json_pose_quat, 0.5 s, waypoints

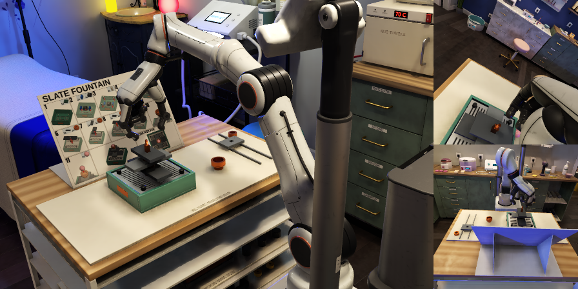R 628 55 187, -8 -9 -99, 14 99 -10, 38, tips 21 26 167, 21 108 168, 9 62 105, -14 58 91, -31 56 82. Base. Camera -448 727 740, 68 -59 -43, -67 -74 -5
{"arm": {"position": [0.628, 0.055, 0.187], "rotation": [0.037, -0.074, -0.996, 0.046], "gripper": 0.038, "thumb": [0.021, 0.026, 0.167], "index": [0.021, 0.108, 0.168], "middle": [0.009, 0.062, 0.105], "ring": [-0.014, 0.058, 0.091], "little": [-0.031, 0.056, 0.082]}, "base": [0.000, 0.000, 0.000]}

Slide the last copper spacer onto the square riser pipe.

{"arm": {"position": [0.648, -0.054, 0.215], "rotation": [0.064, -0.249, -0.966, 0.023], "gripper": 0.039, "thumb": [0.020, 0.025, 0.167], "index": [0.022, 0.108, 0.168], "ring": [-0.014, 0.057, 0.094], "little": [-0.030, 0.056, 0.084]}}
